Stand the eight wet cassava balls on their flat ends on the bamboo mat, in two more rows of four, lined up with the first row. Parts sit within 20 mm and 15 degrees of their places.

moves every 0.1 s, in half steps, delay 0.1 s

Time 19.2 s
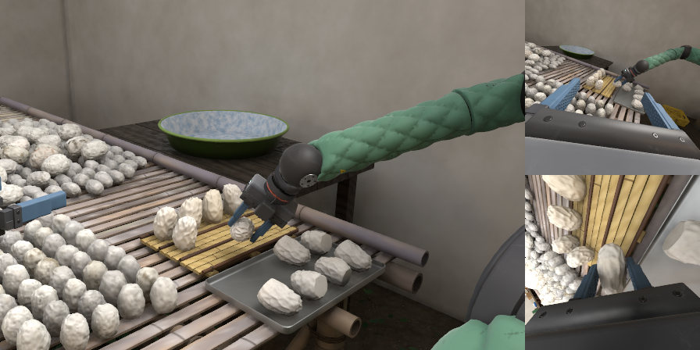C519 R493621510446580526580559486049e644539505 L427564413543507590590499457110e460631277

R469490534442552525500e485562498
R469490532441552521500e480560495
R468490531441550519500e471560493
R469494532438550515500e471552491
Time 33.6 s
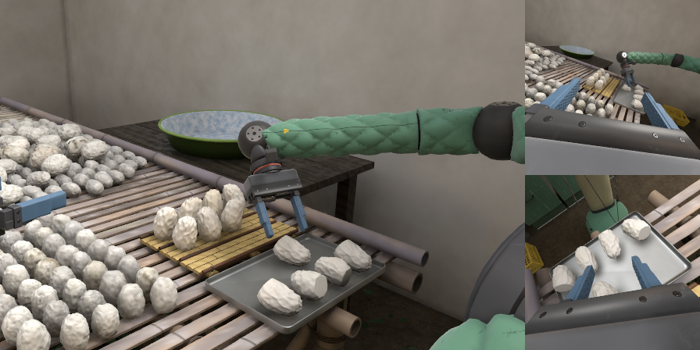C519 R520614493535570439411504454067e625556501 L427564413543507590590499457110e460631277

R526516440475456492500e435470477
R522518455484474494500e450480482
R517520469493488496500e466486486
R511508485e477494491
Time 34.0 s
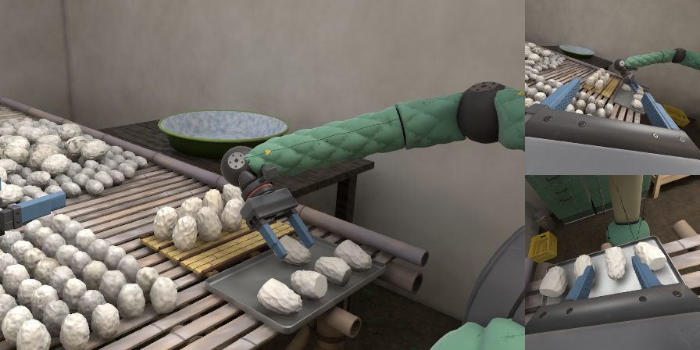C519 R524618482556559441427500431067e614547497 L427564413543507590590499457110e460631277

hold
hold
R500498500
R503502497
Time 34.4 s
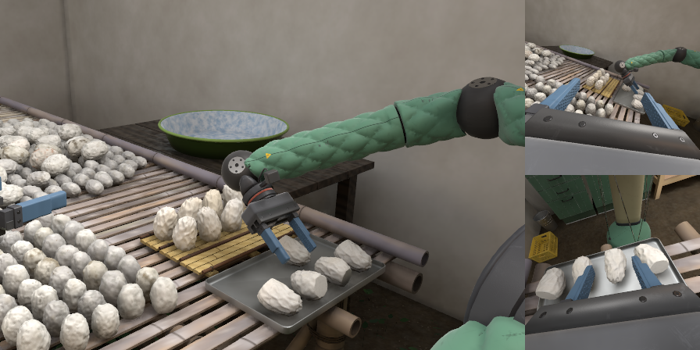C519 R525619481556558442428500431067e613545497 L427564413543507590590499457110e460631277

R512518489500502502500
R518538481500504502500
R523550476
R523548476500502500497
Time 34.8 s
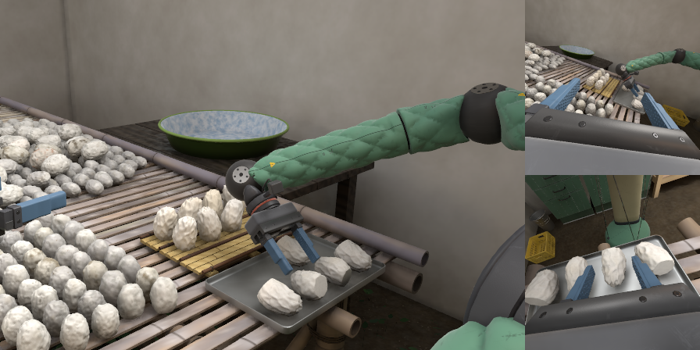C519 R527626478555559441427500432067e615548498 L427564413543507590590499457110e460631277

R518536483e495528497
R513524486500500500497e493520496
R508510492e488514495
hold
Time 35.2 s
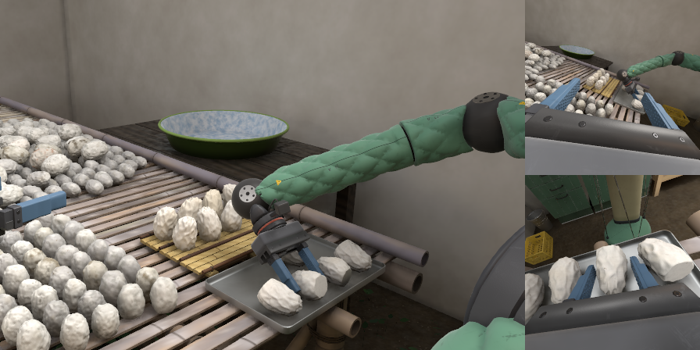C519 R530634474555559440426500432062e618552499 L427564413543507590590499457110e460631277

R502496500
R502498500500500502497
R502498500
R502498500500500500497
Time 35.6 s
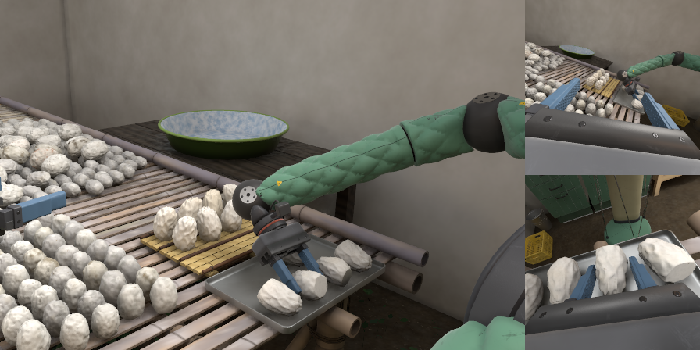C519 R530634474555559441426500432059e618552499 L427564413543507590590499457110e460631277

hold
R502496500500500500497
hold
R504496499500500500497
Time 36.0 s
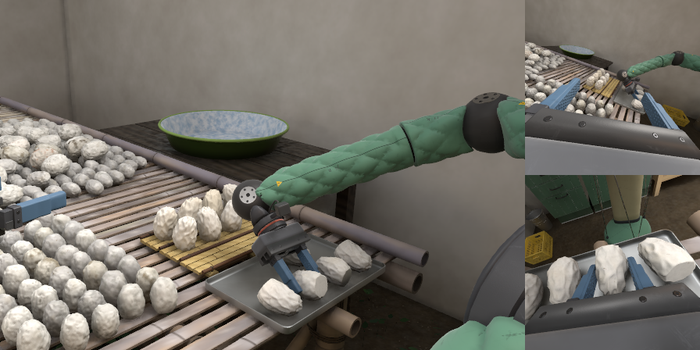C519 R530634474555559440426500432053e618552499 L427564413543507590590499457110e460631277

hold
R502498500500500500497
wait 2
R502474500500500502497
R500450502503500503500
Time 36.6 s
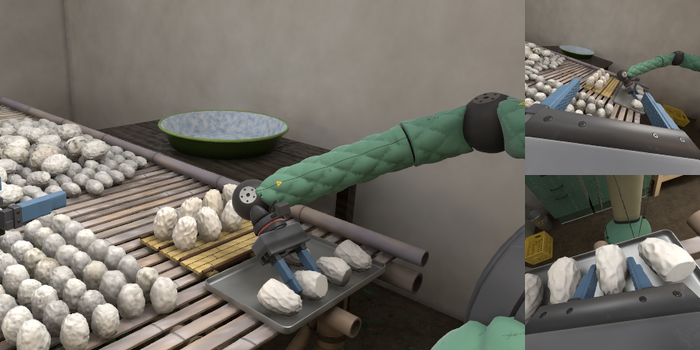C519 R530634474555559440426500432051e618552499 L427564413543507590590499457110e460631277

R495428522511500512500e507454502 Le498500507
R488420542518500522500e514438505
R483436556526502529500e520444505
R480460561529502532500e522460505
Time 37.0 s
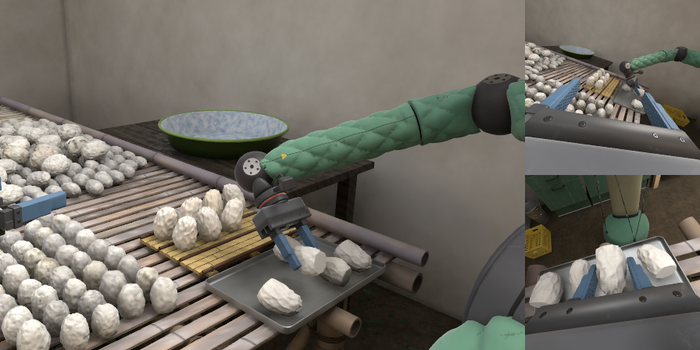C519 R529620479549568445426499432051e622541500 L427564413543507590590499457110e460631277

R477472565532500535500e522468505
R476480568533498535500e521470503
R476482568533500535500e521472503
R474484570534500537500
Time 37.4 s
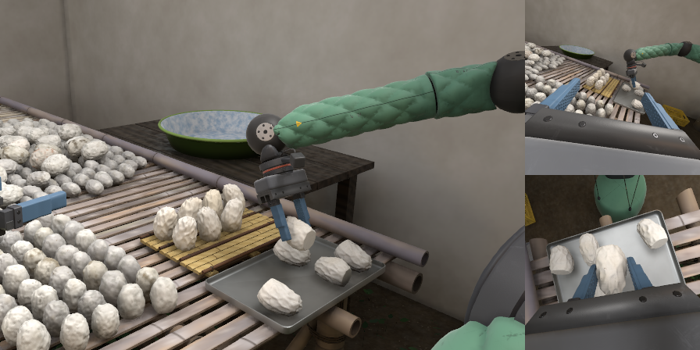C519 R523614493529589464427496432051e630531502 L427564413543507590590499457110e460631277

R476488570533500535500
R476490570533500535500
R474494570533498535500
R474496570533498535500e519496503
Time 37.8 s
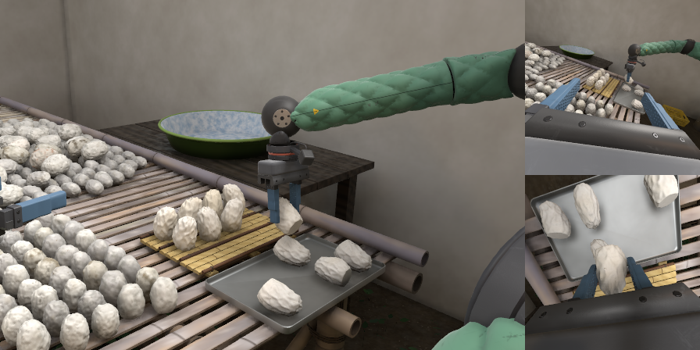C519 R517612509504599488428494430051e638527503 L427564413543507590590499457110e460631277

R474496570535500534500e519500503
R476494570535500533500e517508504
R477500572535500534500e516514504
R476500570535500534500e509516504
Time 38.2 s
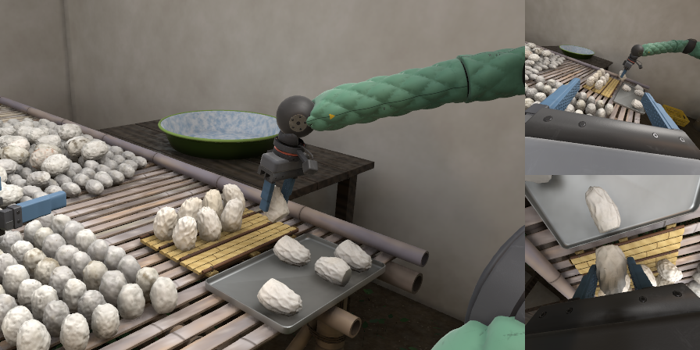C519 R511612525479597513431495428051e645525504 L427564413543507590590499457110e460631277

R477502572535500534500
R476502570537500534500
R477506572537500532500
R477512572535500533500
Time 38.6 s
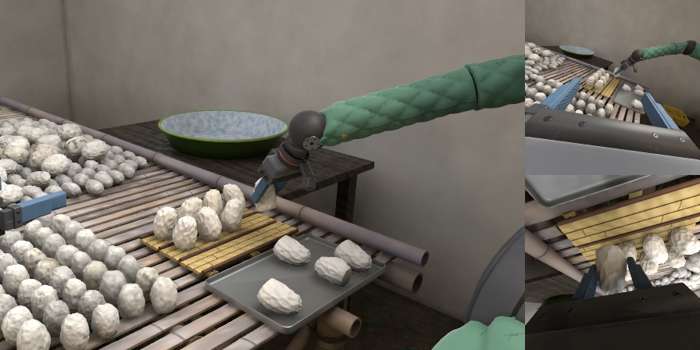C519 R505612541456582537432497427051e650528505 L427564413543507590590499457110e460631277

R479532571530500528500
R482544566524500521500
R488546542514500513500
R498540515506502507500
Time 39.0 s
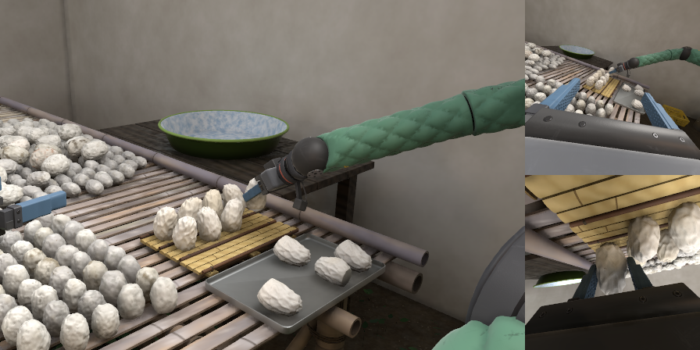C519 R500618557442562553433500426051e650542506 L427564413543507590590499457110e460631277

R502520500
hold
hold
hold
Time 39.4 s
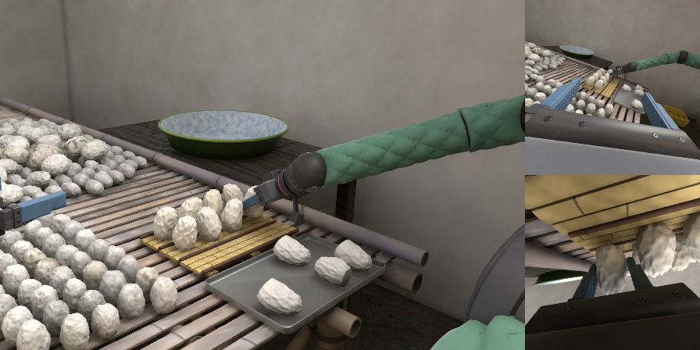C519 R499624559441559555432500427051e649548506 L427564413543507590590499457110e460631277

hold
hold
R502506500500500500496
R501514498500498500509
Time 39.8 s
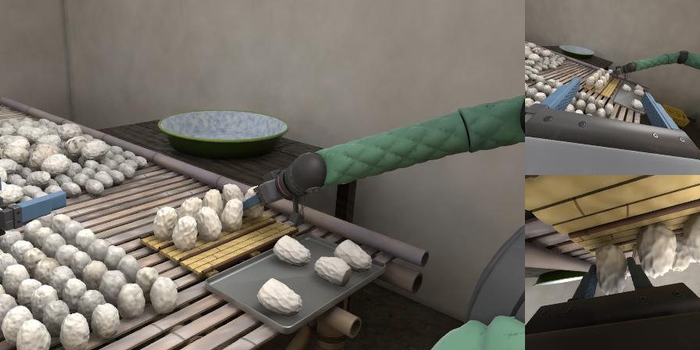C519 R499624559441559555432500427051e649548506 L427564413543507590590499457110e460631277

R503514497
R504510499
R502506500
hold
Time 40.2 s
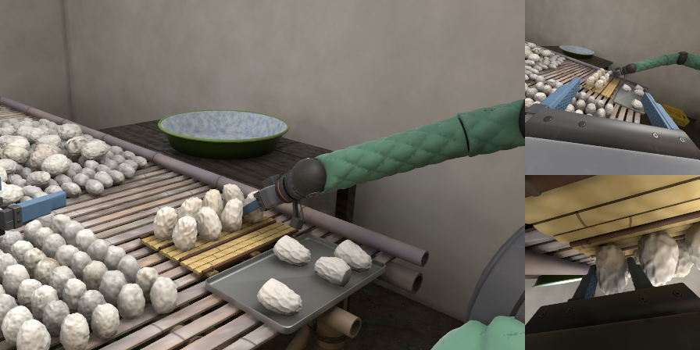C519 R499628559440559554433500426051e649550506 L427564413543507590590499457110e460631277

R504500499
hold
hold
R502498500502500500514
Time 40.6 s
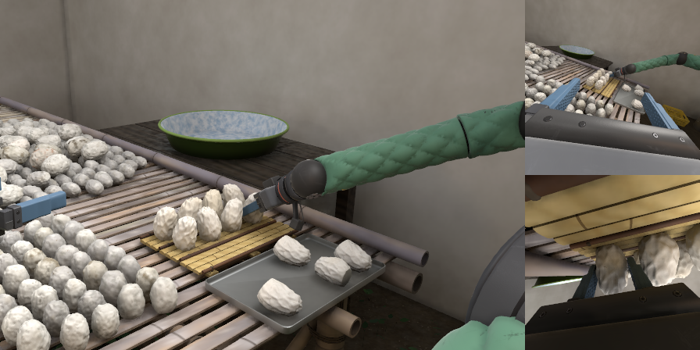C519 R499628559440559554433499426052e649551506 L427564413543507590590499457110e460631277

R502498500502500500512
hold
hold
hold
